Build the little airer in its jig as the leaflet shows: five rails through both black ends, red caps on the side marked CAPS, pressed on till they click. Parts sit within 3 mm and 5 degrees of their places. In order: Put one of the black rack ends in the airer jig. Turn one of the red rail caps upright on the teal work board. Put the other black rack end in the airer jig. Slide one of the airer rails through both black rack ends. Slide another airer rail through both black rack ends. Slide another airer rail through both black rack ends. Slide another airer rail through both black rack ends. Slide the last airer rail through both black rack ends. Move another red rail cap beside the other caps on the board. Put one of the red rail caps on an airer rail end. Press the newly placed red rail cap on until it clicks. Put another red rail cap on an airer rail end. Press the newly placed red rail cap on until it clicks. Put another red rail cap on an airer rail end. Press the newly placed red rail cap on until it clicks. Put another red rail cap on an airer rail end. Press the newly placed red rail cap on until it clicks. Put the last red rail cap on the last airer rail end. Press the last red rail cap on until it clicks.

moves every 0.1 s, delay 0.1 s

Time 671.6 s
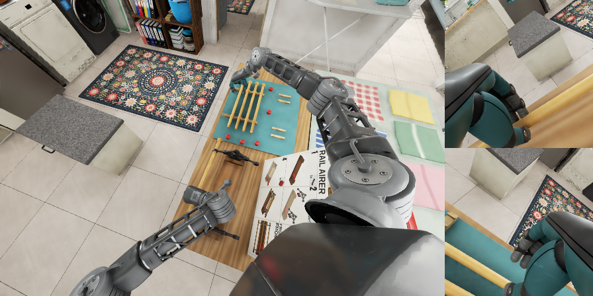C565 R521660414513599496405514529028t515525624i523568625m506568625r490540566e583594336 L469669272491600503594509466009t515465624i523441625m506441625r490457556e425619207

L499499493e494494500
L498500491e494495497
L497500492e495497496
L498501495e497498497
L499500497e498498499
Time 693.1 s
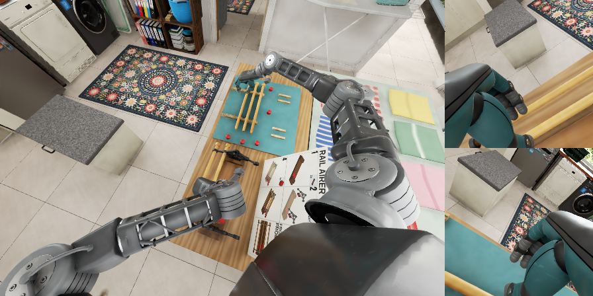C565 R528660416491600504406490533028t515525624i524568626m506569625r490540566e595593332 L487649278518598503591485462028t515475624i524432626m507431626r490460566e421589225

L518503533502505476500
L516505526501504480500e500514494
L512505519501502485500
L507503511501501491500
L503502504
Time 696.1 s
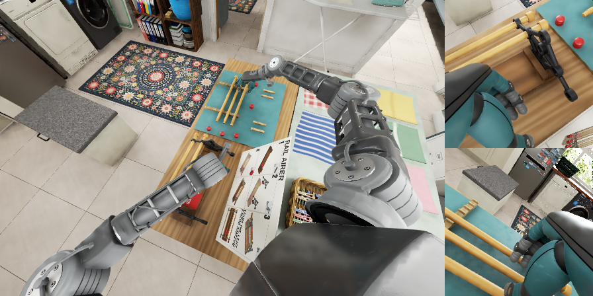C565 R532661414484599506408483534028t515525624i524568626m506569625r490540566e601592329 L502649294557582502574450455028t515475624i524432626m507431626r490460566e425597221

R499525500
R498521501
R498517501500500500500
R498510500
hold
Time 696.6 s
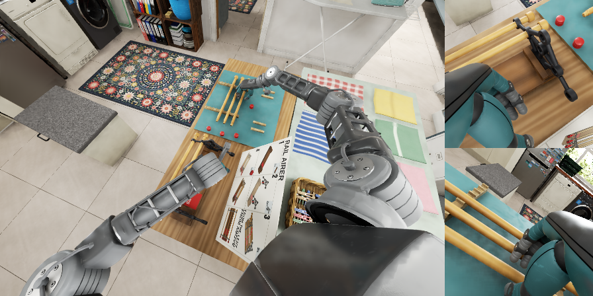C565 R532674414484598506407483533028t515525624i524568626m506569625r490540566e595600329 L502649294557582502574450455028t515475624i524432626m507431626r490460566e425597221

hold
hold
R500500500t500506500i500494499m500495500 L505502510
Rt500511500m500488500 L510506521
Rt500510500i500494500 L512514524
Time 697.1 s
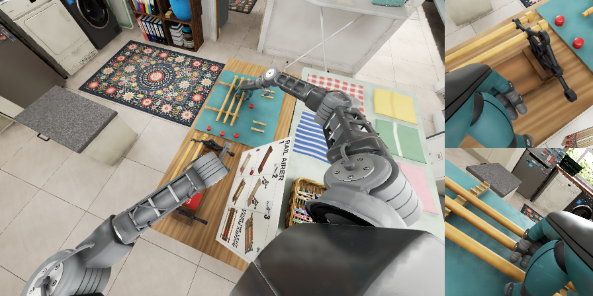C565 R531675414484598506407483533025t515526624i524566626m506568625r490540566e595601329 L502649295557582502574450455028t515475624i524432626m507431626r490460566e426597222

Rt500504500i500496500m500495500 L510522521e519514509
Rt500499500i500496501m500501500 L505525512e516522501
R500499499t501506498i499498499m500496498 L502522504
R500492499t502517494i498494497m500491496r500501498 L500513500
R499484498499500498500t503525490i498490495m499487494r500500497
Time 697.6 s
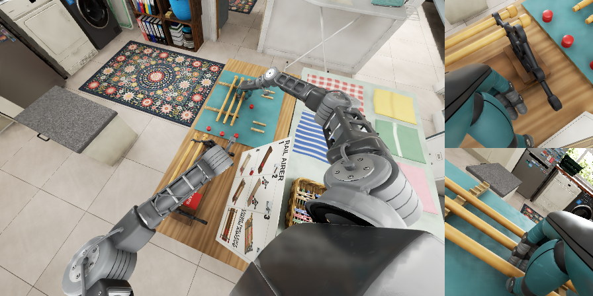C565 R531674414484598506407483533012t515533625i524560626m506560626r490540566e595601329 L507660304557582502574450455028t515475624i524432626m507431626r490460566e435604225

R500479491496501491500r500500497
R500478480494501485500t502525490i498489496m499487494r500500497 L500500500
R501479472492501480500t502525490r500500497
R502482466491502477500r500500497
R504488462492502478500r500501497
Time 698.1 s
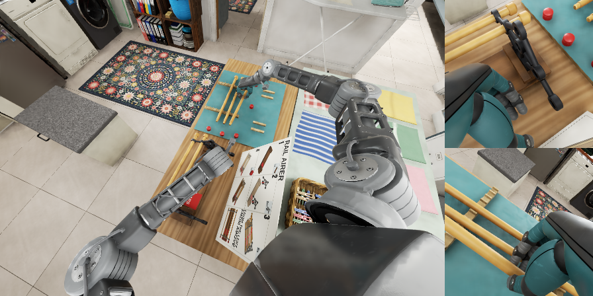C565 R532664406504600498406505535009t515535624i523560625m506559625r490540561e601589330 L507661304557582502574450455028t515475624i524432626m507431626r490460566e435605225

R505497459493502482500t502523491m499488495r500501497
R505505459495501490500
R505510462498500496500t501522492i499490497m499489495r500501498
R504511469i499491497
R503509477t501521492r500501499
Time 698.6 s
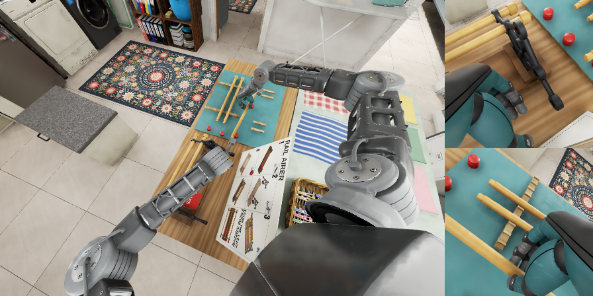C565 R536663384530595488412532535009t515535624i523560625m506559625r490541557e608581329 L507661304557582502574450455028t515475624i524432626m507431626r490460566e435605225

R501505487t501520492r500501499
Rt501519493i499492497m500490495
Rt500518493
hold
Rm499490496
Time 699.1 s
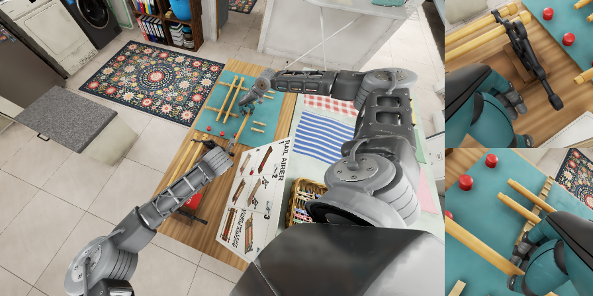C565 R536666378530595488412532535009t515535624i524560625m506559625r490543555e610578327 L507661304557582502574450455028t515475624i524432626m507431626r490460566e435605225

hold
R499499501t501520493
Rm500489495
hold
hold
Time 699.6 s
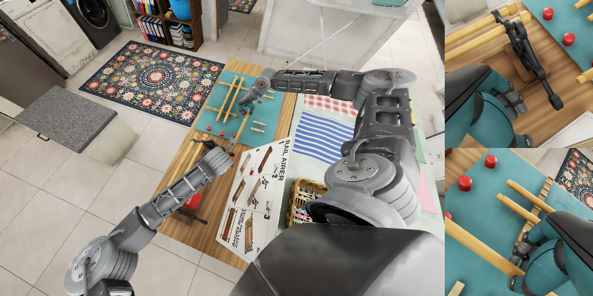C565 R536666378530595488412532535009t515535624i524560625m506559626r490543555e610578327 L507661304557582502574450455028t515475624i524432626m507431626r490460566e435605225

R497503494500499500500
R495506489501498499500
R495506486501497499500t501518493m499490495
R496504486501498500500
R496502489501499500500
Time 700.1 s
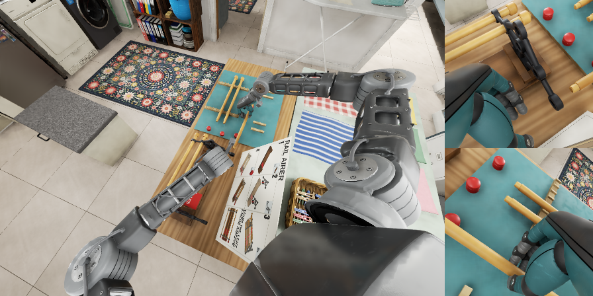C565 R534668374531594490411533533009t515535624i524560625m506559626r490543555e610578327 L507661304557582502574450455028t515475624i524432626m507431626r490460566e435605225

R496501491
R497500495t501520492m499489495
hold
hold
Rt501521492i499491497 L500501499502498505500e505506501
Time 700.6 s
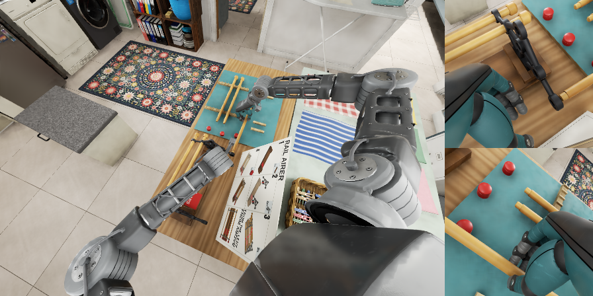C565 R533668370531595491411532532009t515535624i524560625m506559625r490543555e611578327 L507661304557582502574450455028t515475624i524432626m507431626r490460566e435605225

L500502498504497511500e511511502
L502503496505496518500e518513505
L502503496506494523500e525514508
L503503496506493524500e529516508
L503503496506494523500e530516506
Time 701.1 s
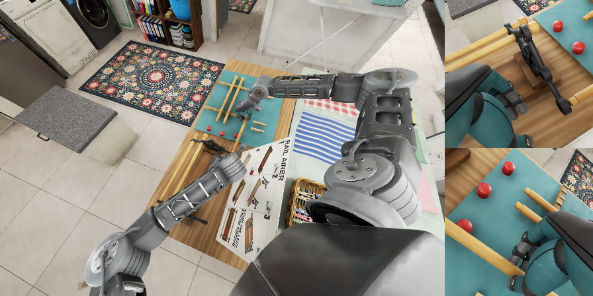C565 R533668370531595491411532533009t515535624i524560625m505559625r490543555e611578327 L506662303534593511586474457028t515475624i524432626m507431626r490460566e442610227

L502503497505495519500e526514503
L502502498504497513500e520512501
R500500500 L501501499502498507500
hold
hold
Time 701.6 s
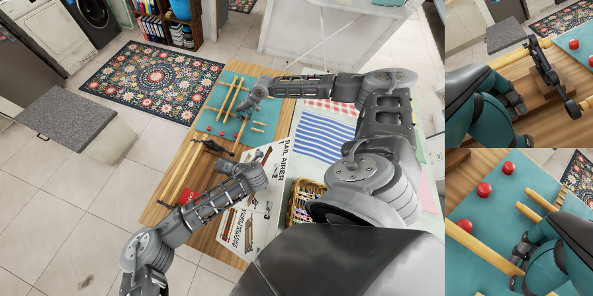C565 R533668370531595491411532533009t515535624i524560625m505559625r490543555e611578327 L506663302505598521593503463028t515475624i524432626m507431626r490460566e454617229

hold
R499499499
R498499498
R497499496
R497500494
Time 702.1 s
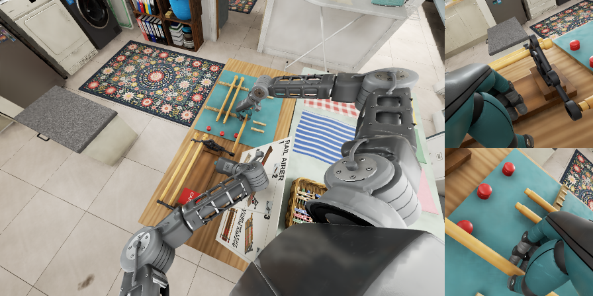C565 R533668370531595491411532533009t515535624i524560625m505559625r490543555e611578327 L506663302505598521593503463028t515475624i524432626m507431626r490460566e454617229

R497500493
R498500494
R498499495
R498499496
R498500496
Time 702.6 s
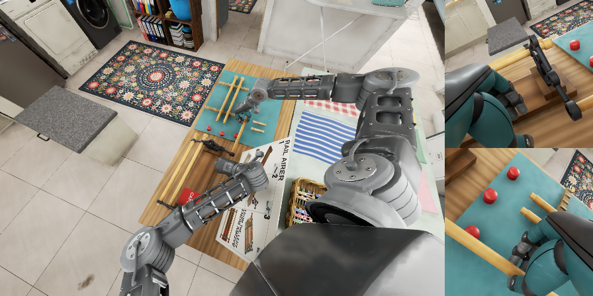C565 R531668367531595491411532533009t515535624i524560625m505559625r490543555e611577327 L506663302505598521593503463028t515475624i524432626m507431626r490460566e454617229

R499500496
R499500497
hold
hold
hold
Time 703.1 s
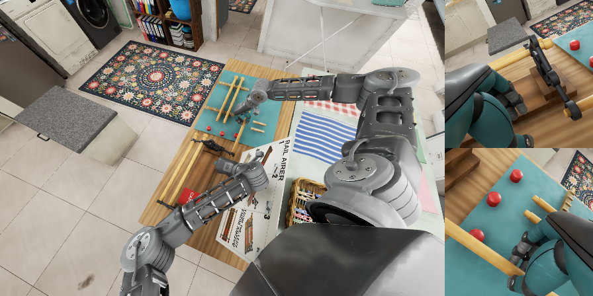C565 R531668365531595491411532533009t515535624i524560625m505559625r490543555e611577327 L506663302505598521593503463028t515475624i524432626m507431626r490460566e454617229

R497500491 L500500502495500501500e508504500
R493500481 L500500503490501502500e516506502
R490501473 L501502503488501503500
R487501468 L501503504488500503500
R485501465499501500500t500520492m500489495 L501504503491500502500
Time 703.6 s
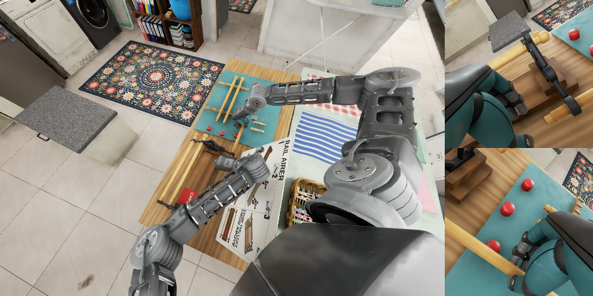C565 R527668356531595491411532533009t515535624i524560625m505559625r490543555e611577327 L506664303501600507593501462028t515475624i524432626m507431626r490460566e459618230

R486501464 L501505502496500501500
R486501463499500500500 L499506500498500501500
R486500465 L500506499
R488500473 L500506500
R491500481 L500506500e502506496
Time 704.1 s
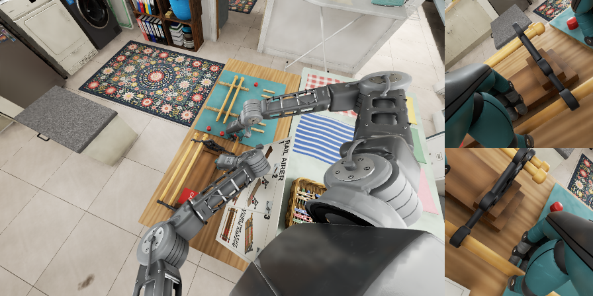C565 R519668337531595490411533533009t514535624i524559625m506559625r490543555e610580327 L506667303500600499593500462028t515475624i524432626m507431626r490460566e463617232

R495500490 Le502506496
hold
hold
hold
hold
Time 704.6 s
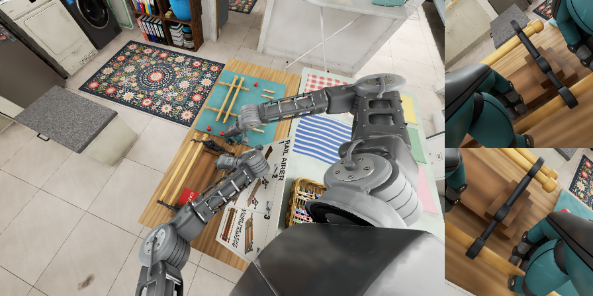C565 R517668333531594490411533533009t514535624i524559625m506559625r490543555e609582327 L506668303500600500593500462028t515475624i524432626m507431626r490460566e463619230

L501500499t500495500i500505500m499506500
L502500499
Lt500495500i500506500m500506500
Lt500496500i500506500m500506500
Lt500496500i500506500m500506500
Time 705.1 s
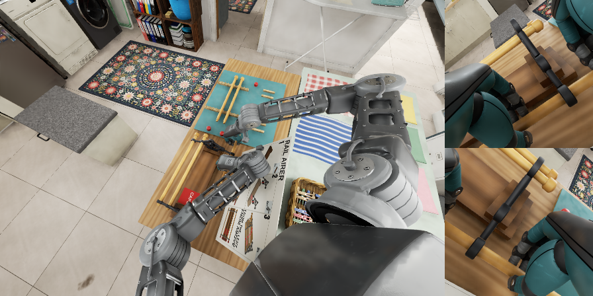C565 R517668334531594490411533533009t514535624i524559625m506559625r490543555e609582327 L506668303500600500593500462017t516469624i524438626m506438626r490460566e464619230

Lt499496500i500506500m500506500
Lt500499499i500502499m500501499
Rt502520493 Lt501490497i499505498m500504497r500500499
Lt502480493i498508496m499508495r500500497
Lt502475491i498512496m499511495
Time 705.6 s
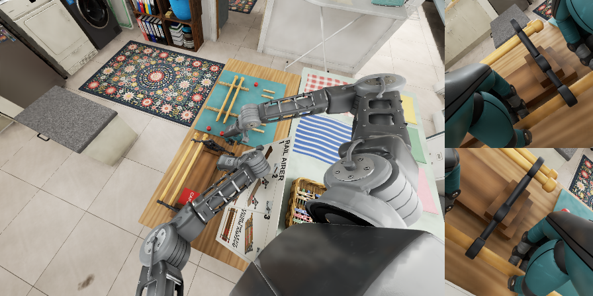C565 R517668334531594490411533533009t514535624i524559625m506559625r490543555e609582327 L506668303500600500593500462011t516468624i524442625m506442625r490460565e464619230

Rt501516495i498494498m500492496 Lr500500497
Rt500505499i499498500m500497499 Li498512495r500500497
Rt500499500i500501500m500501500 Lm500511495
Rt500497500i501503500m500503500 Lr500500497
Rt500496500i501505500m500505500
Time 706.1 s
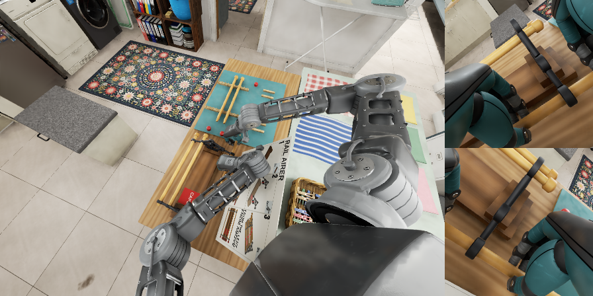C565 R517668334531594490411533533013t514533625i524560625m506560626r490543555e609582327 L506668303500600500593500462009t515467624i524442625m506443625r490460560e464619230

Rt500492499i500509500m500509499r500498505 Lr500499497
Rt501494500i500505500m500506500r500499505
Ri499503500r500500506
R500499500r500499505 Lr500499499
R497492501r500499505
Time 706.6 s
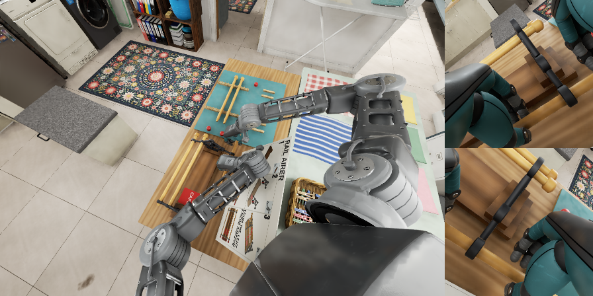C565 R517668334531594490411533533028t515525624i524568625m506568625r490542562e609582327 L506668303500600500593500462009t515467624i524442625m507443625r490459557e464619230

R494484504500500501500r500499503 L500500498
R495481517501500503500 L496500489r500499499
R498483531502500505500 L491501478
R500488543503500508500r500500501 L486502467e478516477
R501492552503500510500 L484502461e472512476
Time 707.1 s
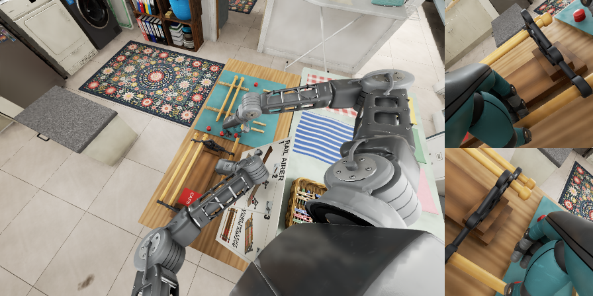C565 R515660343526596492410527533028t515525624i523568625m506568625r490540565e610579327 L504668296500600500593500462009t516467624i524442625m507443625r490457556e460621228

R504494555503500510500 L484501459500500500500e462490489
R505493556504500510500 L483499460e457474499
R504493556504500510500 L482499460e461474498
R504494556503500510500 L483500460e468480493
R504494556504500511500 L486500467e476485492
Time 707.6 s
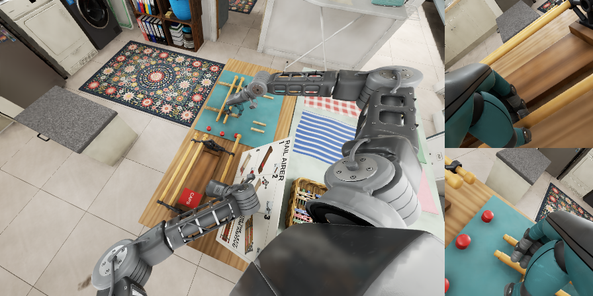C565 R517657374507600497406507534028t515525624i523568625m506568625r490541566e611576327 L495668274500600501593501462009t515467624i524442625m507443625r490457556e441616221

R504494557504500511500 L490500476e484490494
R505494557504500510500e485516507 L495500487e492495497
R504494557504500509500 Lt503476490i498511496
R506501554504499508500
R508511548503500506500
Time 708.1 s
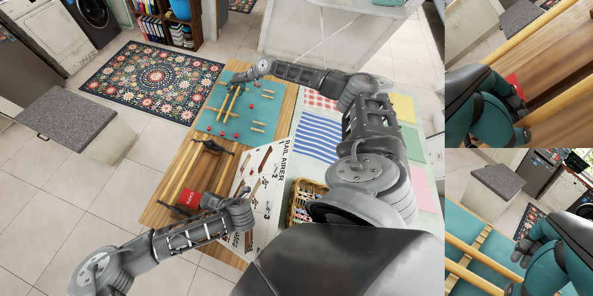C565 R518653405488599504407487534028t515525624i523568625m506568625r490541566e604585330 L491668265500600500593500462009t516466624i524442625m507443625r490457556e433611218

R507516533
R505516519
R503510509
R501503503501500500500
hold
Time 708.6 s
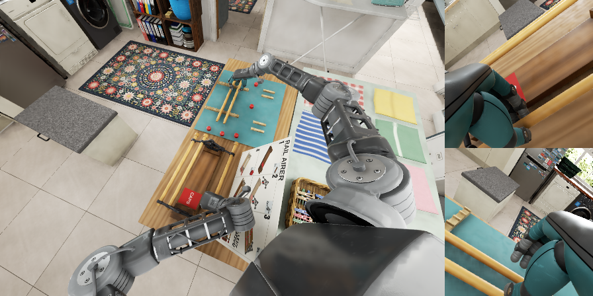C565 R521660418484599505407483534028t515525624i523568625m506568625r490541566e591595333 L491668265500600500593500462009t516466624i524442625m507442625r490457556e433611218

hold
L498500499
L496500498
L495500494
L496500492
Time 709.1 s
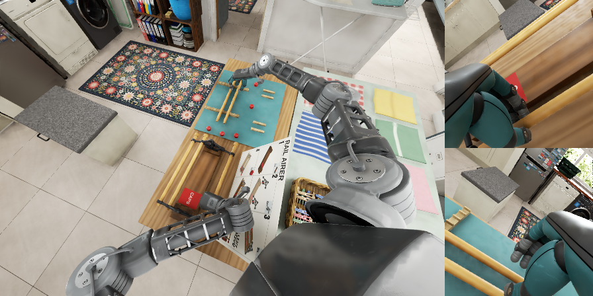C565 R521660418484598506407483533028t515525624i523568625m506568625r490541566e591595333 L490668264500600500593500462009t516466624i524442625m507442625r490457556e432611218

L497501493
L498501496
L499500497
L499499497e498496501
L498500496
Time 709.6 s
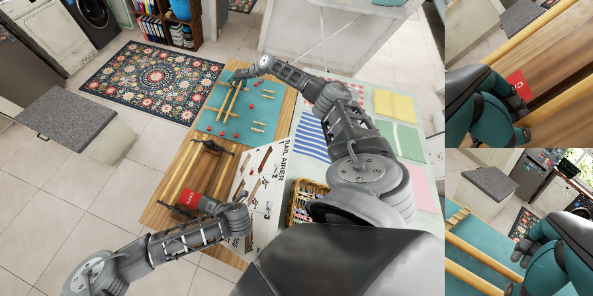C565 R521660418484598506407483533028t515525624i523568625m506568625r490541566e591595333 L489669261500600500593500462009t516466624i524442625m507442625r490457556e430612216

L498500495t504477491
L498500495
hold
L500500500
hold
R501502500 Lt503482494i498509497m499508496
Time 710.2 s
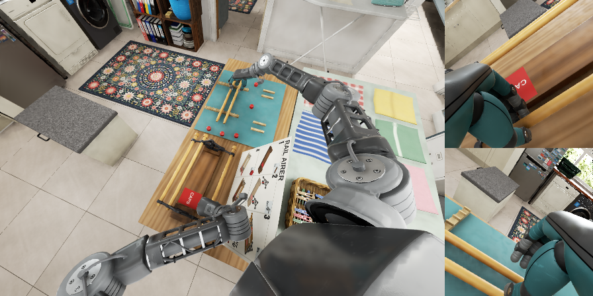C565 R521660418484598506407483533028t515525624i523568625m506568625r490541566e591595333 L488669260500600500593500462009t516466624i524442625m507442625r490457556e429611215

R503512500 Lt501494498i499503499m500503499
R504522499 L500499500t500501500i500499500m500499500
R502526499 L499492500t500503500i500497500m500497500e497488508
R500526500 L499483501t500504500i500495500m500495500e496477514
R497522501 L500475507t500509500i500490500m500490500r500502504e497472517
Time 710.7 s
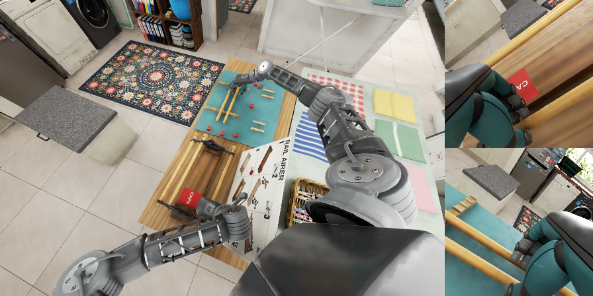C565 R522669418484598506407483533028t515525624i523568625m506568625r490541566e589599332 L488666260500600500593500462014t516469624i524440625m507440625r490457556e428609216

R497516501 L501471513t500506500i500493500m500492500r500501505e499471518
R499509500 L502472521t499503500m499496500r500501505e503472519
R500503500 L503476527i499499500r500501506e505471519
L503482524r500501505e506480514
L502487517t500499500e504495506
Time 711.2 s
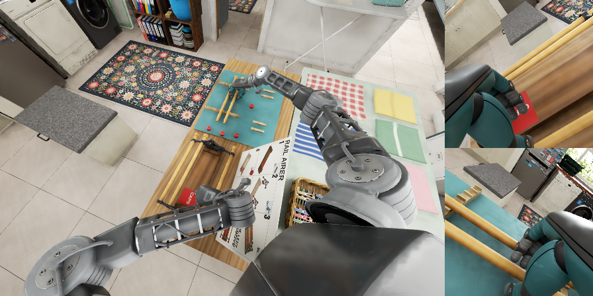C565 R521675418484598506407483533028t515525624i523568625m506568625r490541566e584603332 L489652270500600500593500462029t515475624i524432625m506432626r490459563e429593226

L500494508r500500502e502502501
L500498502
hold
hold
R500498500t500506500i500496501m500494500 L500499511501501496500e497493500
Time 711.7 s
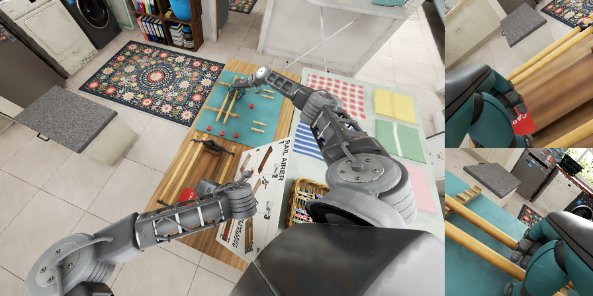C565 R521675418484598506407483533028t515525624i523568625m506568625r490541566e584603332 L489650273500600500593500462028t515475624i523432625m506432626r490459566e430592228

R500496501t500512500i500490501m500489500 L501497523502501490500e494485500
R500496501500499500500t500504500i500496500m500497500 L501495538503502484500e493489497
Rt501509497i500495498m500495498r500500499 L503495548504503480500e493501493
R500500500t502518494i499492497m499491496r500500497 L504495554504503478500e496512492
R500499500t503527489i498487495m499486494 L504497554504502478500e501518494
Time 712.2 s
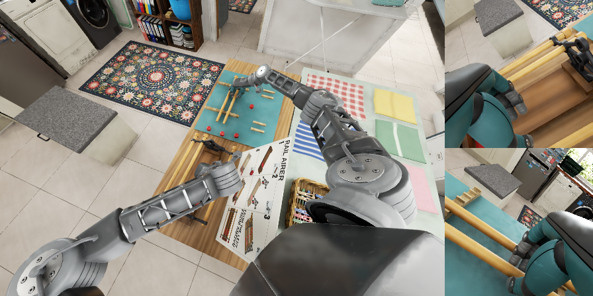C565 R521674418484598506407483533011t515534624i524561625m506561625r490541566e584602332 L491648291525597504589479459028t515475624i523432625m506432626r490459566e428589227

R500491499499500499500t503527489i498486495m499486494r500500497 L502506545504502481500
R500483497499501497500r500500497 L502516532504502487500
R499477489497501491500 L502521516502501493500
R499474479493501484500t503525489r500500497 L502520505
R499472472491502479500t503524490i498488496m499487494 L500513500
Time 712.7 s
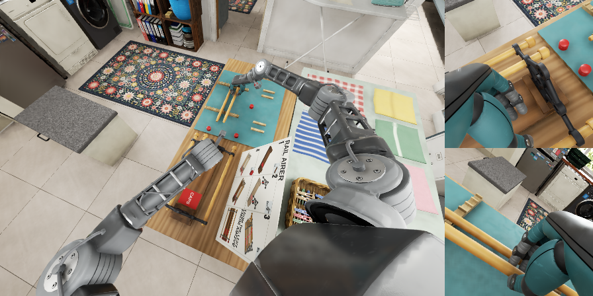C565 R521666414493600502406493534008t515536624i524560625m506560625r490541561e589597333 L494654309548587506579459455028t515475624i523432625m506432626r490459566e430597225

R499473469491502477500t502523490i498489496m499488494r500501497
R500480464492502479500t502522491r500501497
R501489460494502483500t502520492i498490496m500489495
R502500460496501490500r500501498 L501500500
R502509463t502519492m500490495
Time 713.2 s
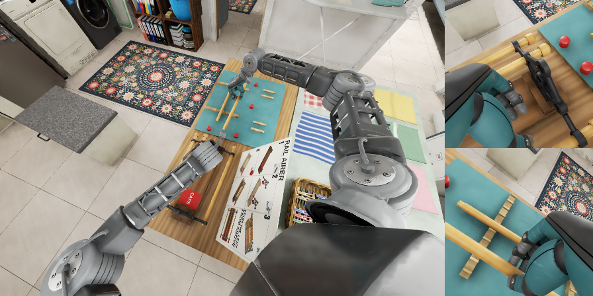C565 R523656395529595489412531536009t515536624i524560625m506559625r490542557e595586334 L494656309548587507579460455028t515475624i523432625m506432626r490459566e430599225

R503512469499500499500r500501499
R503510477i498491497
R501505488t502521492i498490497
hold
Rt502522491i498489496m499489495
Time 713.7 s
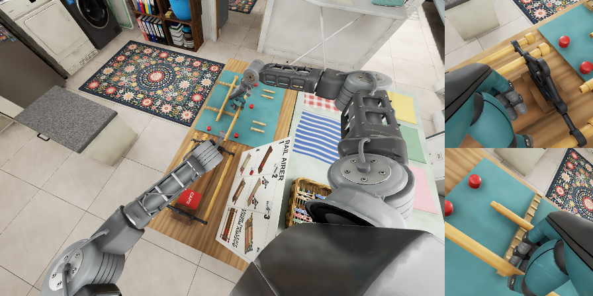C565 R524660383530594488413533536009t515536624i523560625m506559625r490543555e602583331 L494656309548587507579460455028t515475624i523432625m506432626r490459566e430599225

hold
R499501498499500500500t502521492
R497505492498500501500i499490496
R495508485497499501500
R494506484
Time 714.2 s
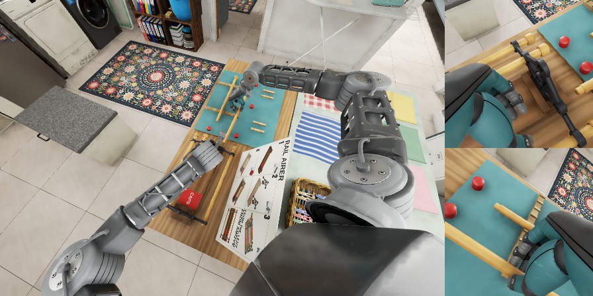C565 R523662380530594486412533535009t515536624i523560625m506559625r490543555e602584331 L494656309548587507580460455028t515475624i523432625m506432626r490459566e431599225

R494502487
R496500493
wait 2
R500499500
hold
L500501499502498505500
